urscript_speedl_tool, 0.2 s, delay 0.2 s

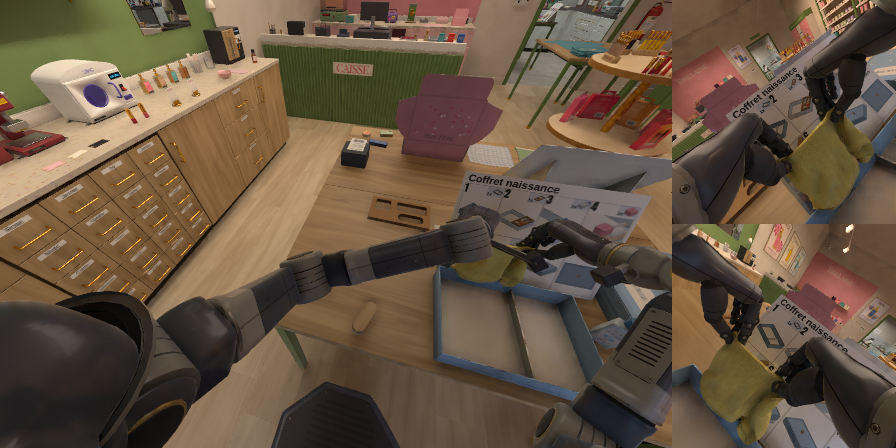R 459 439 323, -16 92 35, -11 -37 92, 0, tips 18 36 125, 22 53 126, 2 49 126, -13 47 122, -28 49 110. L 357 441 351, 32 92 22, -57 37 -74, 2, tips 9 -34 124, 21 -49 125, 4 -54 128, -13 -47 122, -28 -49 110. Base. Head 14 48. Camera 620, 0 74 67, 100 0 0

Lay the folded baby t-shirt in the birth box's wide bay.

speedl(in_tool([0.000, -0.013, 0.021, 0.00, 0.00, 0.00]), a=5) # right
rq_move(255) # right
set_thumb([0.000, 0.000, 0.000]) # right
set_index([0.000, 0.000, 0.000]) # right
set_middle([0.000, 0.000, 0.000]) # right
set_ring([0.000, 0.000, 0.000]) # right
set_little([0.000, 0.000, 0.000]) # right
speedl(in_tool([-0.001, 0.016, 0.019, 0.00, 0.00, 0.00]), a=5) # left
rq_move(255) # left
set_thumb([0.000, 0.000, 0.000]) # left
set_index([0.000, 0.000, 0.000]) # left
set_middle([0.000, 0.000, 0.000]) # left
set_ring([0.000, 0.000, 0.000]) # left
set_little([0.000, 0.000, 0.000]) # left
set_base([0.000, 0.000, 0.00])
set_head([0.00, 0.00])
